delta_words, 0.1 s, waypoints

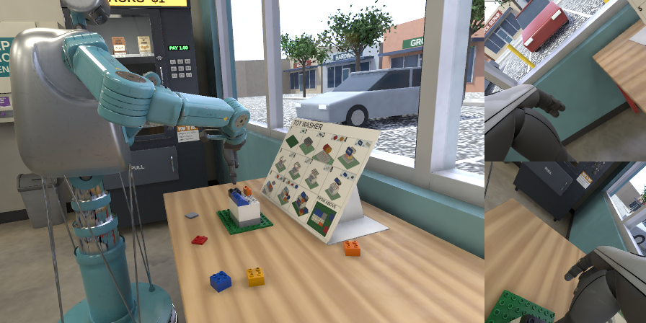R -45 260 893, 2 100 0, -7 0 100, 51, tips 15 2 124, 15 92 126, 7 44 74. L -261 142 1290, 0 100 0, -88 0 -47, 96, tips 15 12 123, 21 -106 124, 4 -106 125. Base. Camera 385, -2 24 97, 100 7 0

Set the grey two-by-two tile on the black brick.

R left 70 down 20 away 20 cw 20 tipleft 1 close 18t500513484i501487483m500500499 L right 0 B500500500
